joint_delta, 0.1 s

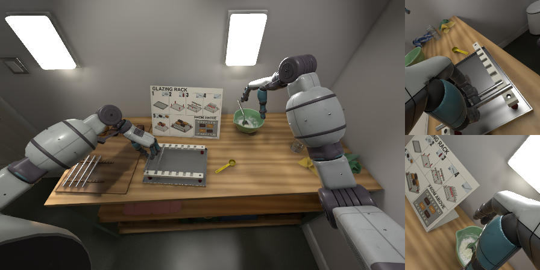R joints 50 22 -23 99 43 -91 -3, 741 -121 282, 0 0 -100, 82 57 0, 119, tips 21 -14 152, 30 130 154, 6 130 155. L joints 21 59 -20 106 92 -76 -62, 506 344 106, -1 1 -100, -11 99 1, 4, tips 21 -46 153, 33 -70 154, 9 -71 154. Torso joints 566. Base. Camera 110 14 726, 67 12 -73, 17 -99 0

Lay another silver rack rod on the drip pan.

R499500501501500500500500t500500500i500500500m500500500 L542453461510455497549496t502479492i498511496m499509496 B500500500
